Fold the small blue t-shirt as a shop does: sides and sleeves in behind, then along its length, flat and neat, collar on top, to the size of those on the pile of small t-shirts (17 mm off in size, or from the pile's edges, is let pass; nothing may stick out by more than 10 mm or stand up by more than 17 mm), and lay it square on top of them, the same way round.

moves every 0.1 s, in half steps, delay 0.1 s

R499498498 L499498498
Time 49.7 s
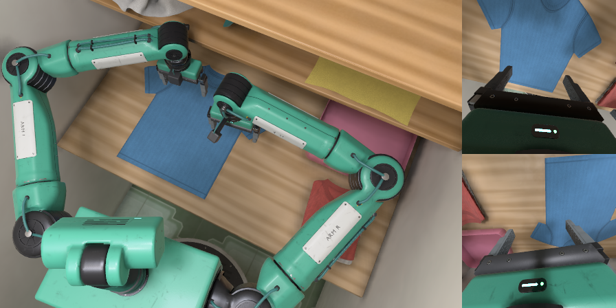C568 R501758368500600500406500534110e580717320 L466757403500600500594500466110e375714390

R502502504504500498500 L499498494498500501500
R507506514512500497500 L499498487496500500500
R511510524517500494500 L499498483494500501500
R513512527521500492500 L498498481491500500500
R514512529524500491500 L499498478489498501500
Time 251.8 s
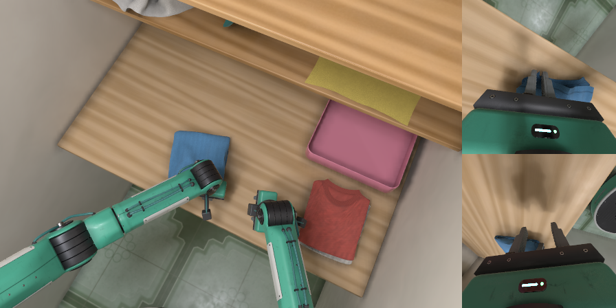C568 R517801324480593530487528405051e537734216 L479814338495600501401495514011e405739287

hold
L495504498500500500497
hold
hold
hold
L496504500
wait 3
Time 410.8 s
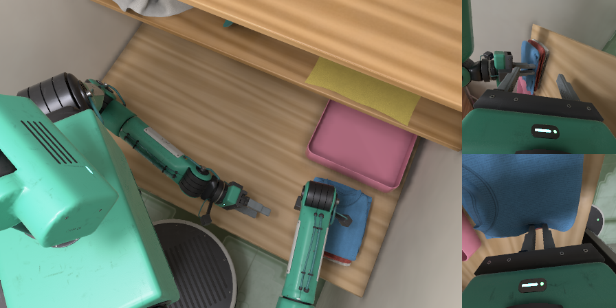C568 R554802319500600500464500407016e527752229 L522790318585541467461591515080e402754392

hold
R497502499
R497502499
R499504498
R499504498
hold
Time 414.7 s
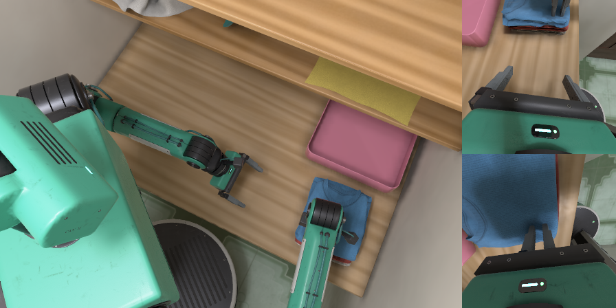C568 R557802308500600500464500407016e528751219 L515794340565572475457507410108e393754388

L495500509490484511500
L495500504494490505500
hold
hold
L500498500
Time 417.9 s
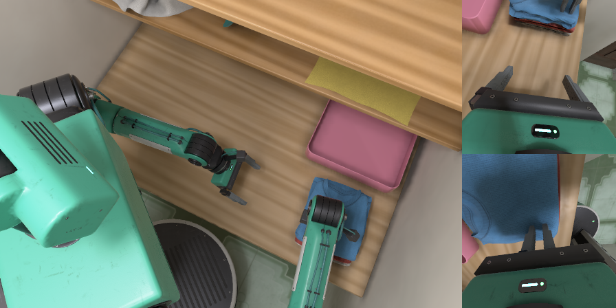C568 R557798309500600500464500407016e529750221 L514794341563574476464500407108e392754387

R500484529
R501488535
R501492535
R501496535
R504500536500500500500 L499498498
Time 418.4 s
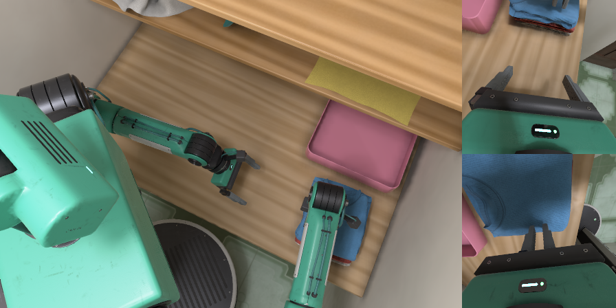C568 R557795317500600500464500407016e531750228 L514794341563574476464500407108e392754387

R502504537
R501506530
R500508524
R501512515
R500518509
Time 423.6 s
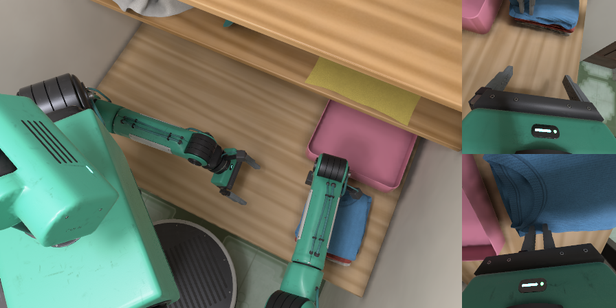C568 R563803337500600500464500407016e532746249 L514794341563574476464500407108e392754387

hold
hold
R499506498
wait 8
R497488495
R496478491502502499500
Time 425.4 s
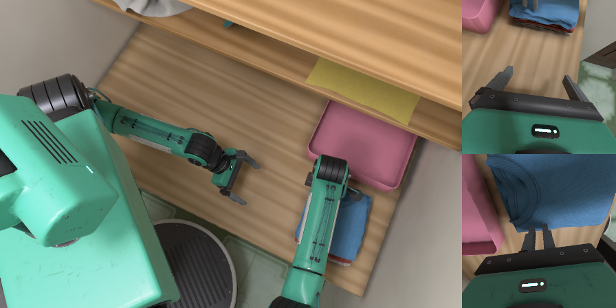C568 R562797334500600500464500407016e533746245 L514794341563574476464500407108e392754387

R486486467
R484488461
R480490458
R482492458
R482494458
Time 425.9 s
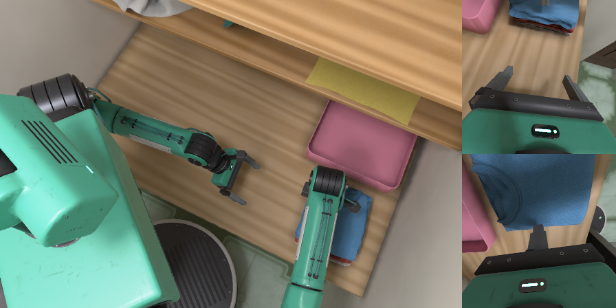C568 R558794325500600500463501407000e532748235 L514794341563574476464500407108e392754387

R481498456
R481500456
R480502457
R481502456
R483504459
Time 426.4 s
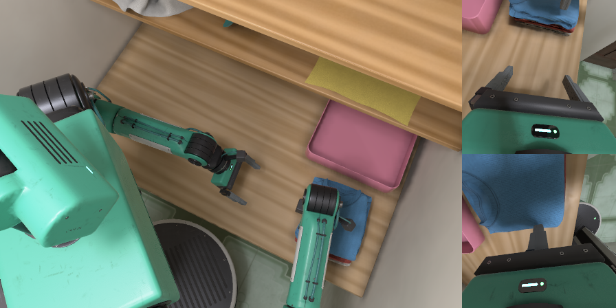C568 R553793312500600501463501407000e529750221 L514794341563574476464500407108e392754387

R486504465
R486506471
R490508478
R492516484
R494524487
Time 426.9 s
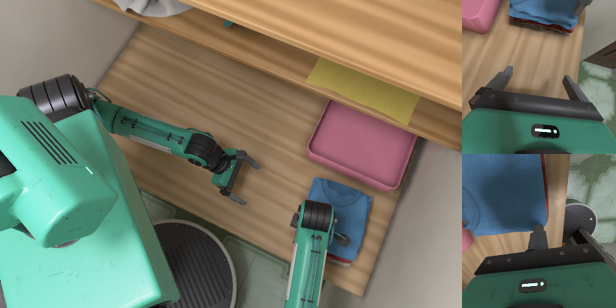C568 R550796304500600500463501407000e527751214 L514794341563574476464500407108e392754387

R495528489
R497528493
R498518496
hold
R497498499
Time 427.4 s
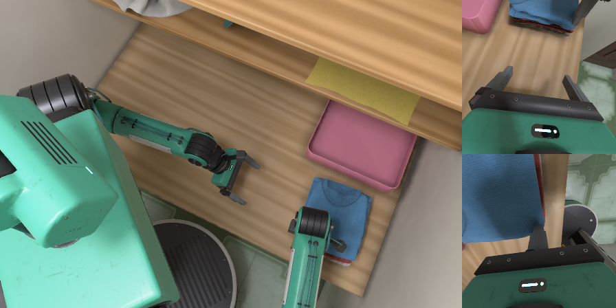C568 R549802303500600500463500407000e526752212 L514794341563574476464500407108e392754387

hold
R499500498
R499504498
R497508499
R497510499
R499510498
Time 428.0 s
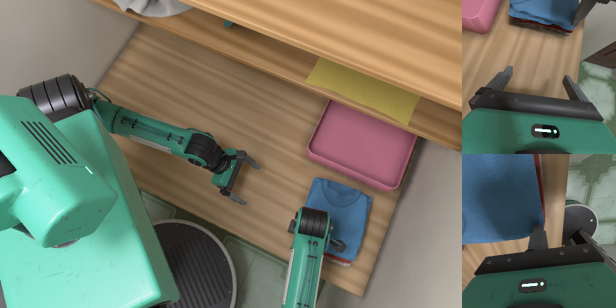C568 R549803303500600500463501407000e525752212 L514794341563574476464500407108e392754387

R499510498
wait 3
R497510499
hold
hold
R498510496
hold
hold
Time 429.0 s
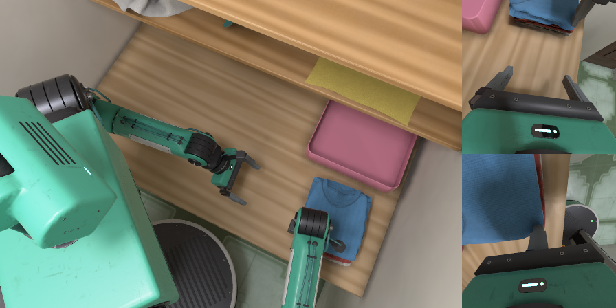C568 R549803303501600501463501407000e525752212 L514794341563574476464500407108e392755387

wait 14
R499512498
hold
R496510497
hold
hold
hold
hold
hold
hold
hold
hold
hold
hold
hold
R499496498
R498490496497498504500
R500486496
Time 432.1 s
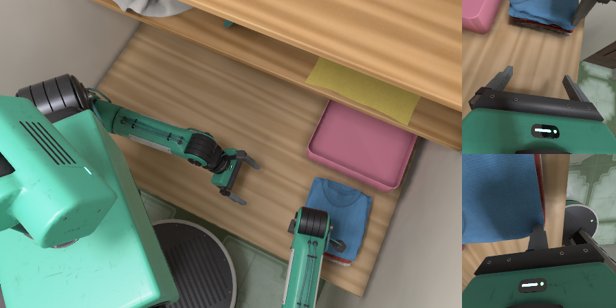C568 R549802303500600500464500407000e526752212 L514794341563574476464500407108e392755387

R501480497
R505474496
R507474492
R513480490
R517488490
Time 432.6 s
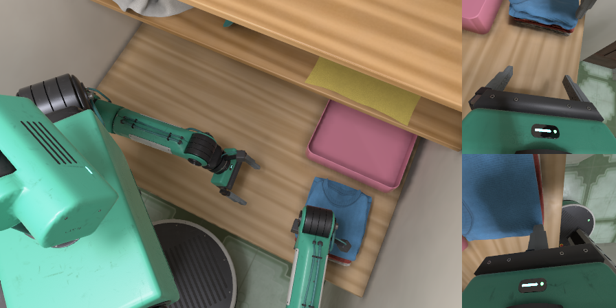C568 R551797301499600500464499407000e528750212 L514794341563574476464500407108e392754387

R519498489
R518510487
R511516490
R504520494
R501522497
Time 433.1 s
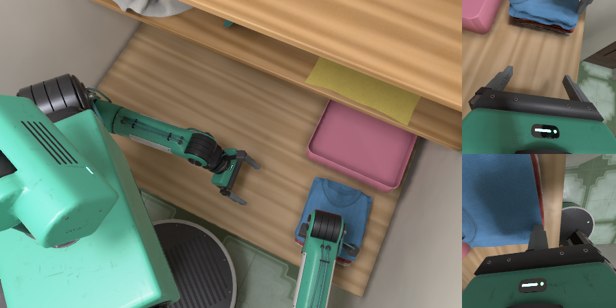C568 R555800299499600499464499407000e529749210 L514794341563574476464500407108e392754387

R499520498
R497512499
hold
hold
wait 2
R499504498
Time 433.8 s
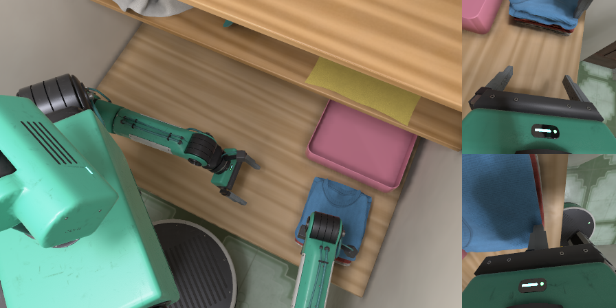C568 R555802299499600499464499407000e528750210 L514794341563574476464500407108e392754387

R499508498
hold
R497506499
R497508499
R497508499
R497510499
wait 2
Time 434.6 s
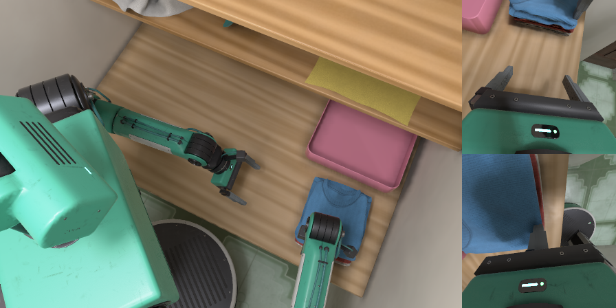C568 R555803299499600500464500407000e528750210 L514794341563574476464500407108e392754387

R499510498
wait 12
R497512499
hold
R499510498
R499510498
hold
hold
hold
hold
hold
hold
hold
hold
hold
hold
hold
R500492500
R498484501499502498500
R499480503
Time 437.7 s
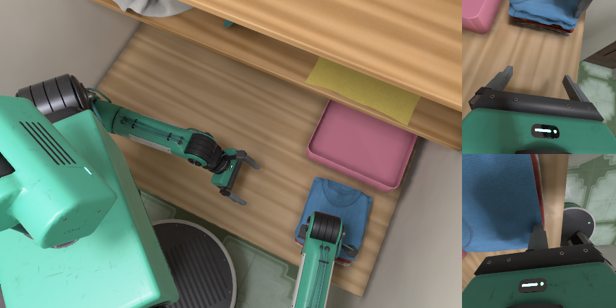C568 R556802299500600499464499407000e528750210 L514794341563574476464500407108e392755387

R498474505
R501472511
R502476514502500499530
R508478521
R509480529
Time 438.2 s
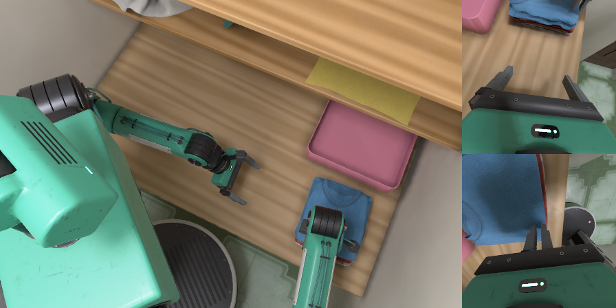C568 R557795303500600500464500407030e531749213 L514794341563574476464500407108e392754387

R509486533
R510490535
R509494538
R511500537
R511504537
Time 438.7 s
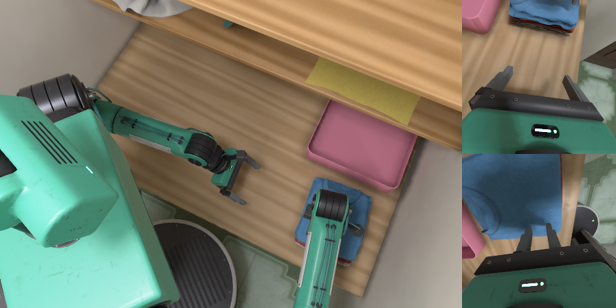C568 R560794313500600500464500407030e533748224 L514794341563574476464500407108e392754387

R509506533
R507508525
R503512516
R502518508
R502524504
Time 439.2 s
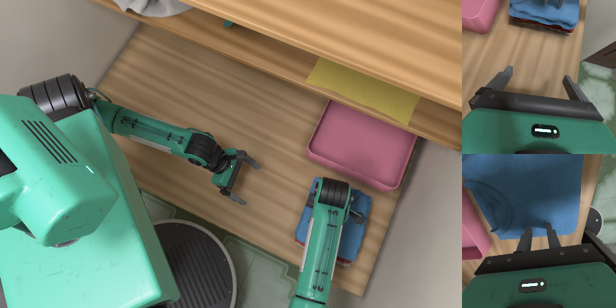C568 R561797319500600500464500407030e534747230 L514794341563574476464500407108e392754387

R501528502
R498528501
R497518499
hold
hold
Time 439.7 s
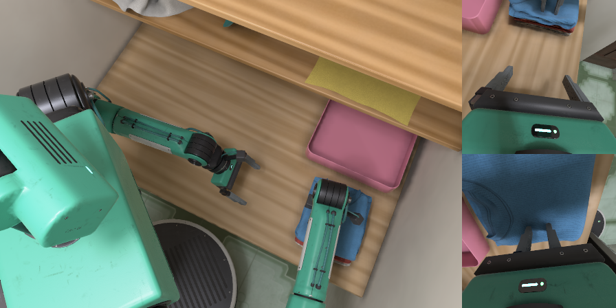C568 R562802320500600500464500407030e533748231 L514794341563574476464500407108e392754387

hold
hold
R497506499
R497508499
R499508498
R499510498
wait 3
R497510499
hold
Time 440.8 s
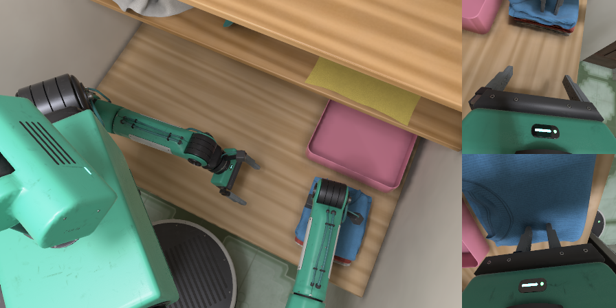C568 R562803320500600499464500407030e533748231 L514794341563574476464500407108e392754387

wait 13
R497512499
hold
R496510497
hold
hold
hold
hold
hold
hold
hold
hold
hold
R499494498
R499490498
R497486499
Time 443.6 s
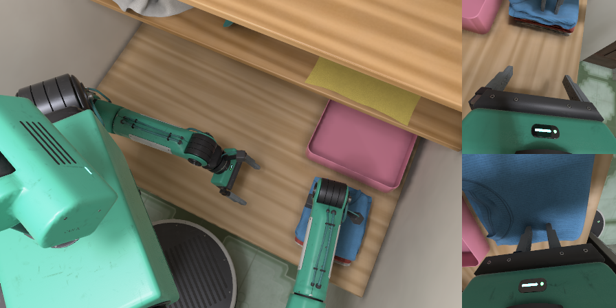C568 R562801320500600499464500407030e533748231 L514794341563574476464500407108e392755387

R496476497
R499468498501500497500
R499468498498500496500
R503470501497500493500
R505470502496500491516
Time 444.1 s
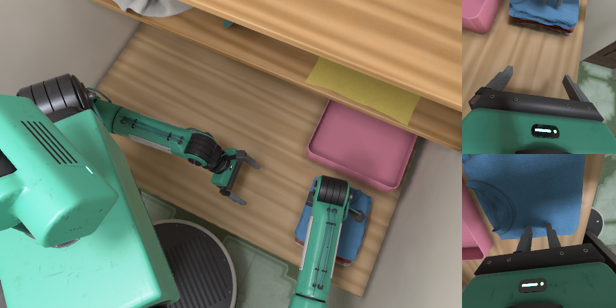C568 R562794320503600499464500407030e535747231 L514794341563574476464500407108e392754387

R507470501497500488500
R509470500496500486524
R509470500493500486500
R509470500493500486516
R511472499496500486500
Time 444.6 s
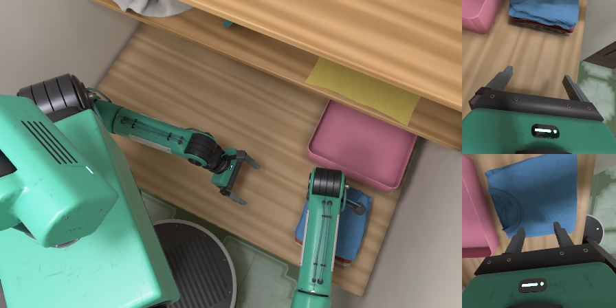C568 R565786321516599494464500407078e538744233 L514794341563574476464500407108e392754387

R511474499496500486516
R512476497494500487500
R510478498494500487516
R512480497497500488500
R510482498498500490500
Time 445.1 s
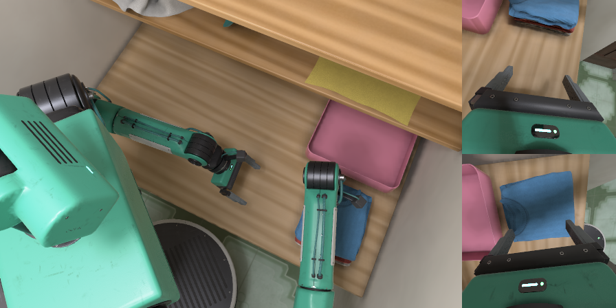C568 R568780321527596490464500407110e541741235 L514794341563574476464500407108e392754387

R505490497497500495500
hold
R499498498
hold
R496498497 L498498496501500502500
R491494491504500498500 L497492493504500503500
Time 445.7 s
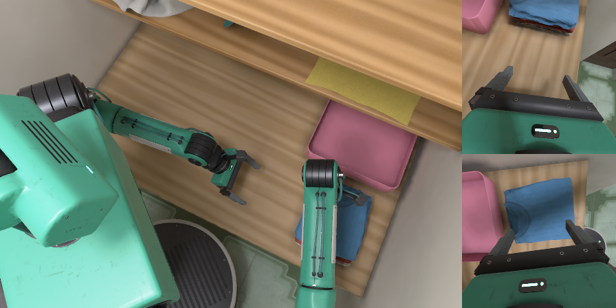C568 R569779321530595489464500407110e541740235 L514794341563574476464500407108e392755387

R485488483507500497500 L494484487504500505500
R481486478510500498500 L492478484506500504500
R480484476513500499500 L491476482509500505500
R478484477513500499500 L491476480507500506500
R477482475513500499500 L491476480507500506500
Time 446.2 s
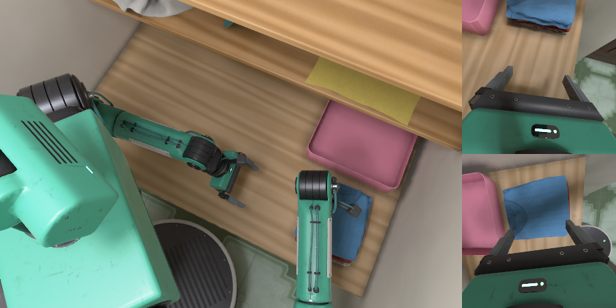C568 R565776316531595497464509407110e540742228 L513789338560578480464504407108e394756384

R476482476513498499500 L491474480509500505500
R475482474514498498500 L491474480509500505500
R476482474514500498500 L491474480509500505500
R476482474513500499500 L491474480509500505500
R478482477513500499500 L491476482508500503500
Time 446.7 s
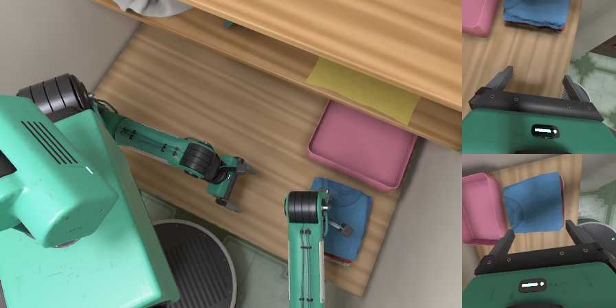C568 R558771309533594510465522409110e536744213 L510782332556582487464510407108e399760379

R479484479513498499500 L491478482506498504500
R480486481511498499500e484506466 L491480485506498504500
R483488482509500500500 L491482486506500504500
R489492490
hold
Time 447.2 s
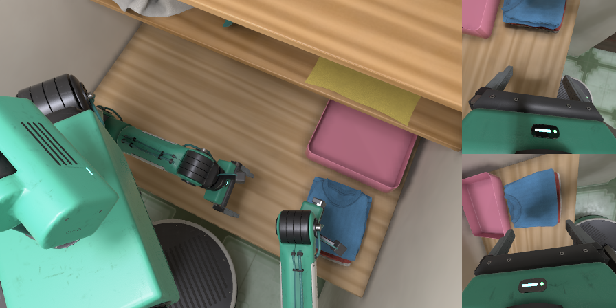C568 R554767304534592519466531411110e533745205 L508777328553584492464514408108e402762375

hold
L498498501
hold
hold
hold
L497500499
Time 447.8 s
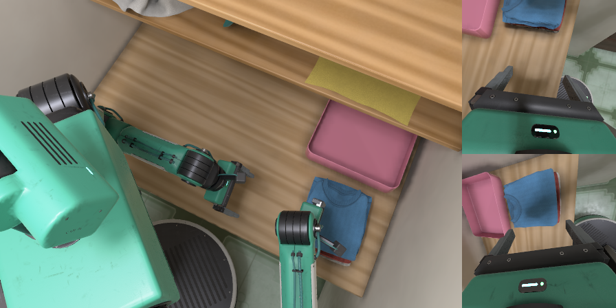C568 R554768304534592519465531411110e533745205 L508777328553584491464514408108e402762375

hold
hold
L499498498
hold
hold
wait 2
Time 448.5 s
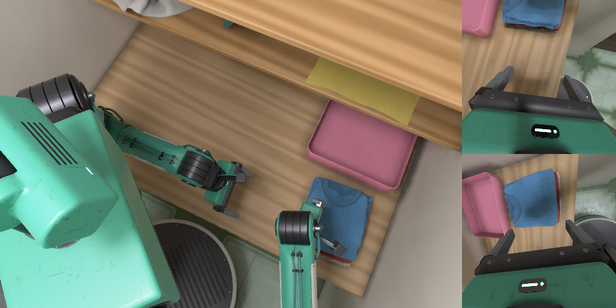C568 R554768304534592519465531411110e533745205 L508777328553584491464514408108e402762375

hold
hold
hold
hold
hold
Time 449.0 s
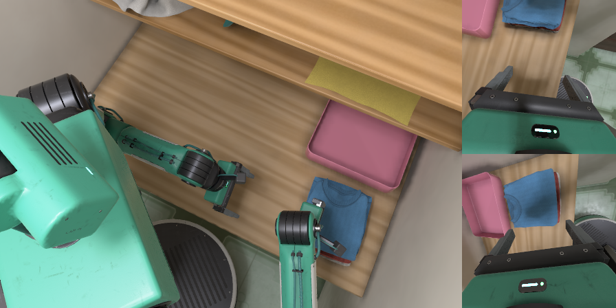C568 R554768304534592519465531411110e533745205 L508777328553584491464514408108e402762375

done
